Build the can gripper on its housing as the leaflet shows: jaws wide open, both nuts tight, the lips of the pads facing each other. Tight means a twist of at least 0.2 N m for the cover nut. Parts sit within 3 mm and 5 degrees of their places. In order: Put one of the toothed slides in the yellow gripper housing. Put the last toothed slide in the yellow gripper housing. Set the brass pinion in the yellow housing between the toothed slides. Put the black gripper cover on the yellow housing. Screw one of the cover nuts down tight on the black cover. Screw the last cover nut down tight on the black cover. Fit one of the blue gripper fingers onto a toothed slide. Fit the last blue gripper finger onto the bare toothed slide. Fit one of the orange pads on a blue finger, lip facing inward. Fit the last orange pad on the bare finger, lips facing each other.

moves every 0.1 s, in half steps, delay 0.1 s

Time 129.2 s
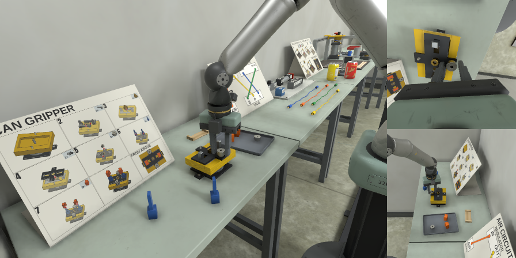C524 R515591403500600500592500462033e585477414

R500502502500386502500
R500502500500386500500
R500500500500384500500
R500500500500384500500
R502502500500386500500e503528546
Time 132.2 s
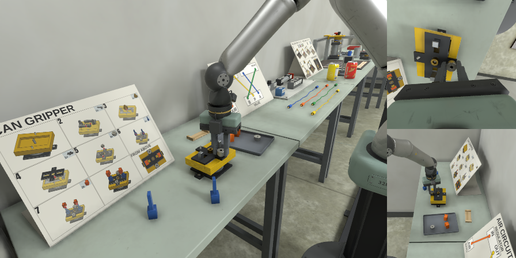C524 R515591402500600500583500445023e585477413

R500500500498614500500
R500500500498616500500
R500500500500616500500e497494470
R500500500500616500500
R500500500498616500500
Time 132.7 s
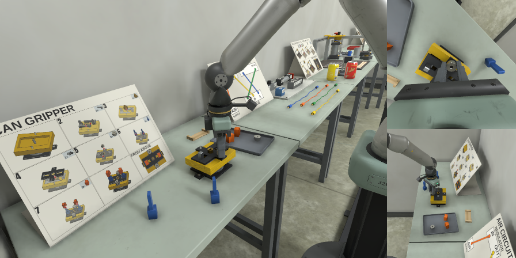C524 R515592402500600500487500401023e584474403

R500500500500614500500
R500500500500614500500
R500500500498616500500
R500500500500616500500e497500474
R500500500500616500500
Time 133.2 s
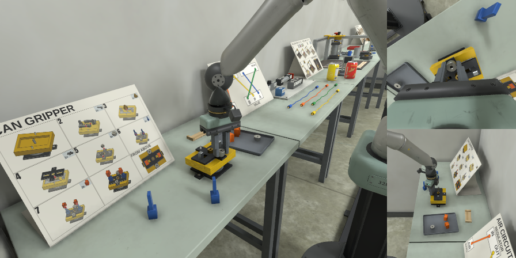C524 R515592402500600500405500468023e583474393

R500500500500614500500
R500500500500614500500
R500500500500616500500
R500500500500616500500
R500500500500616500500e495504470
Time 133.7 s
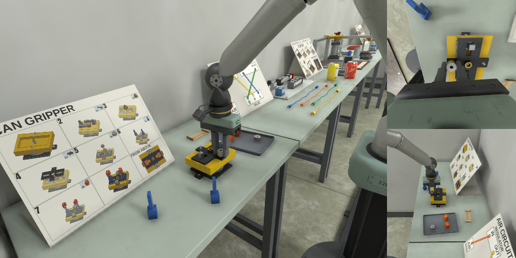C524 R515592402500600500430500571023e581474384

R500500500500616500500
R500500500500608500500
R500500500500566500500
R500500500500522500500
hold
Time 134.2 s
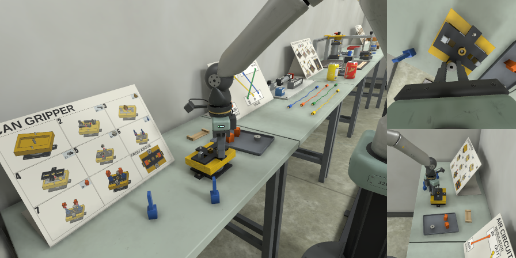C524 R515592402500600500507500600023e580476376

hold
R500500500500500500510
hold
hold
hold
R500500500500472500500
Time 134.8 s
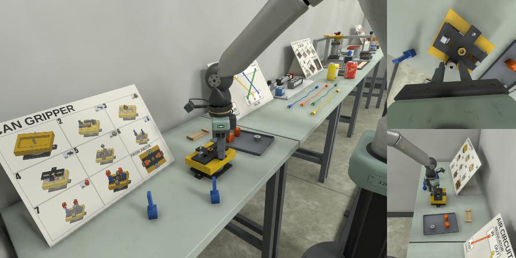C524 R515592402500600500508500600033e580476376

R500500500500426500500
R500500500500394500500
R500500500500384500500e507494540
R500500500500384500500
R500500500500386500500
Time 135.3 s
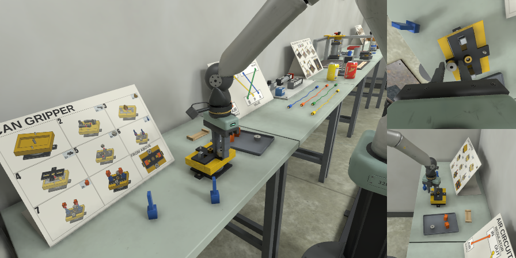C524 R515592402500600500440500580033e581474382

R500500500500384500500
R500500500500384500500
R500500500500386500500e505498538
R500500500500386500500
R500500502500386500500
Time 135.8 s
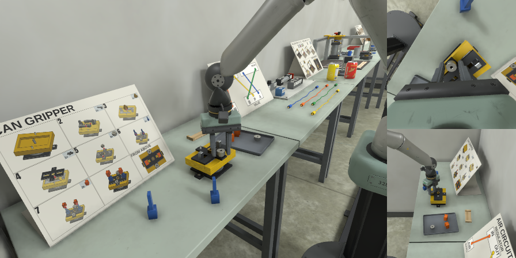C524 R515592402500600500402500482033e582474392

R500500500500384500500
R500500500500384500500
R500500500500386500500e503504538
R500500498500384500500
R500500500500384500500
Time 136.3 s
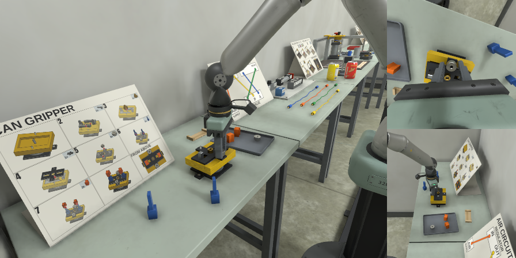C524 R515592402500600500473500404033e584474401

R500500500502384500500
R500500500500386500500
R502502500500386500500e505512542
R500500502500384500500
R500500500500384500500
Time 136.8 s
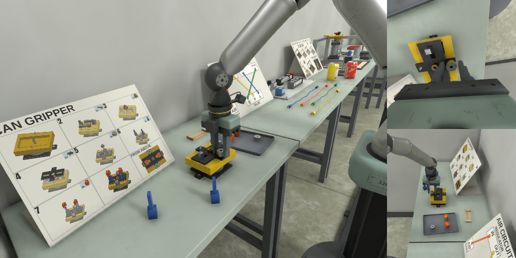C524 R515592402500600500575500434033e585476411

R500500500500386500500
R500500500500384500500
R500500500500384500500e503518544
R500500500500386500500
R500502500500386502500
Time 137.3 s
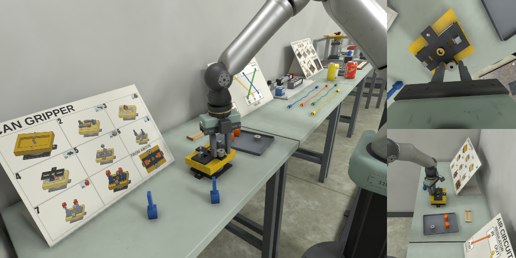C524 R515591402500600500592500539033e586480422

R500502498500384502500
R500500500500384500500e503530546
R500500502500386500500
R500500500500386500500
R500500498500410500500
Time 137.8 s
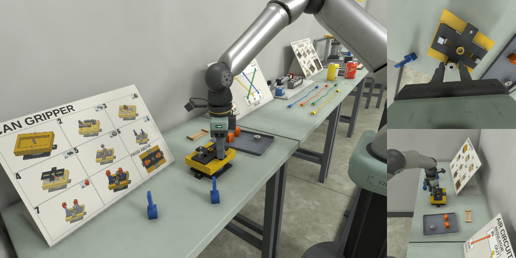C524 R515592403500600500507500600033e587487434

R500502500500460500500
R500500500500490500500
hold
hold
R500500500500502500467
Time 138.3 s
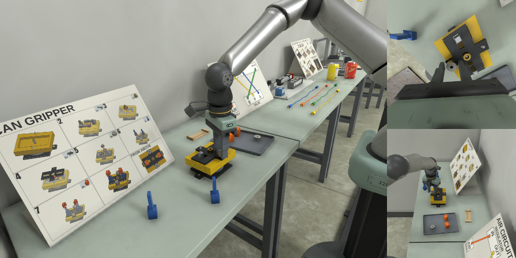C524 R515592402500600500466500594033e587491438

hold
hold
hold
R500500500500526500500
R500500500500574500500e498482480
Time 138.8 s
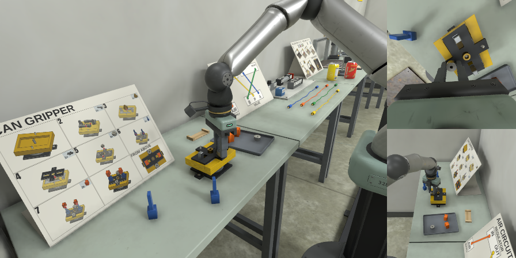C524 R515592402500600500466500594024e587490438

R500500500500606500500
R500500500500614500500
R500500500500616500500
R500500500500616500500
R500500500500614500500
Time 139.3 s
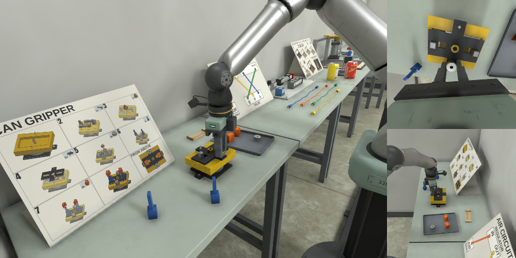C524 R515592402500600500556500583024e586483428

R500500500500614500500e497482462
R500502500500616500500
R500502500500616500500
R500502500500616500500
R500500500500616500500
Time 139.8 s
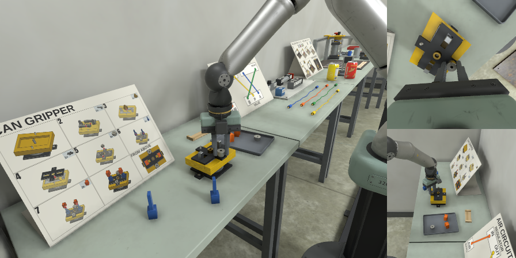C524 R515592402500600500599500487024e585478416

R500500500500616500500e497492468
R500500500500614500500
R500500500498614500500
R500500500498616500500
R500500500500616500500
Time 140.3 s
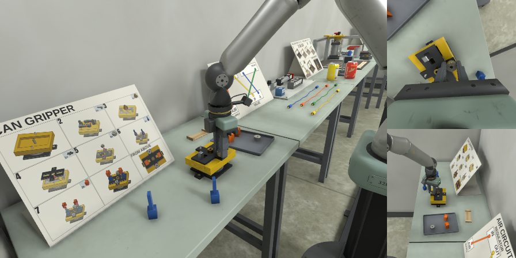C524 R515592402499600500531500405024e584475406

R500500500500616500500
R500500500500614500500
R500500500498614500500e495498474
R500500500498616500500
R500500500500616500500
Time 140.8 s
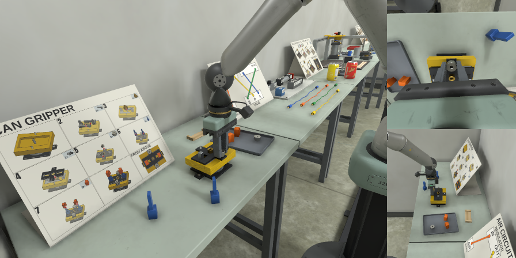C524 R515592402499600500429500430024e583474396

R500500500500614500500
R500500500500616500500
R500500500500616500500e495502472
R500500500500614500500
R500500500500616500500
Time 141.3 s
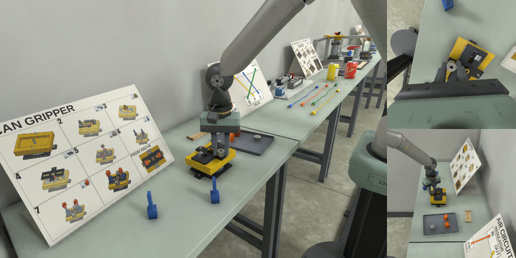C524 R515592402500600500406500534024e582474387

R500500500500616500500
R500500500500616500500
R500502500500616500500e495508470
R500500500500588500500
R500500500500540500500
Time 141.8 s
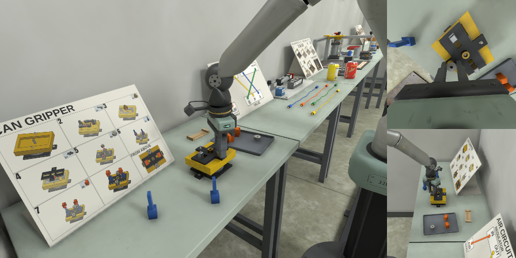C524 R515592402500600500489500599024e580475378

R500500500500510500500
hold
hold
R500500500500500500510
R500500500500500500509
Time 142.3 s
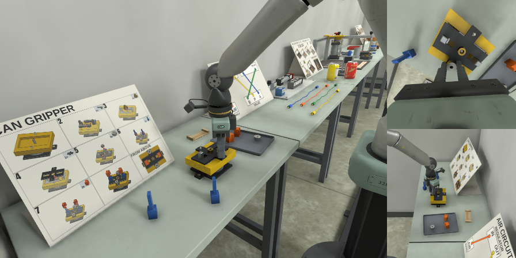C524 R515592402500600500508500600024e580476376

hold
hold
R500500500500472500500
R500500500500426500500
R500500502500394500500
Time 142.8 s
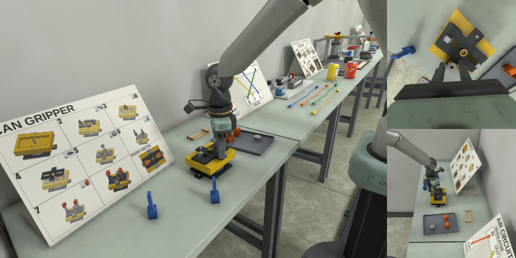C524 R515592402500600500491500600033e580476377

R500500500500384500500
R500500500500384500500
R500500500500384500500e505496540
R500500500500384500500
R500500500500386500500
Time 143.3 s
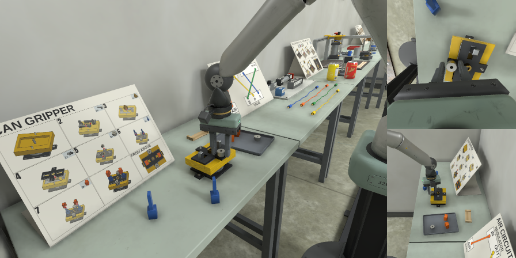C524 R514592402499600500407500536033e581474386

R500500498500386500500
R500500500500384500500
R502500502500384500500
R500500500500386500500e505502540
R500500500500384500500
